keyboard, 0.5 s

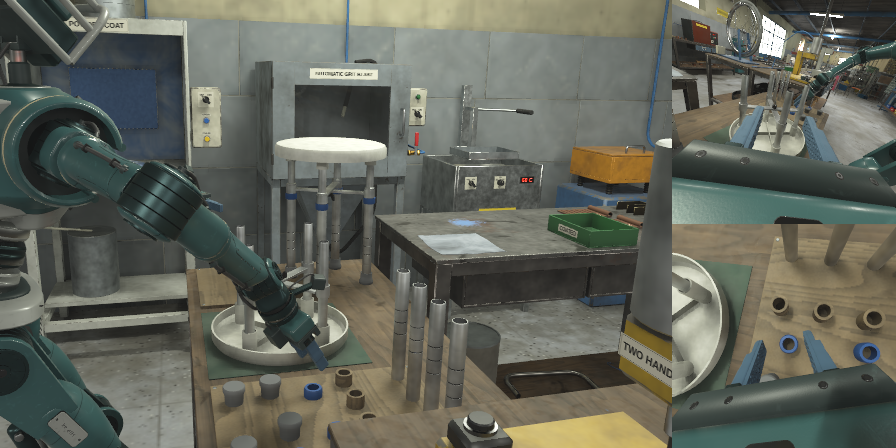R -34 524 1035, 42 85 32, 61 0 -79, 53. L -323 357 1513, 68 0 -73, -73 0 -68, 56. Base. Camera 607, 1 25 97, 100 -2 0

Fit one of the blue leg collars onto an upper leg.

R> f34
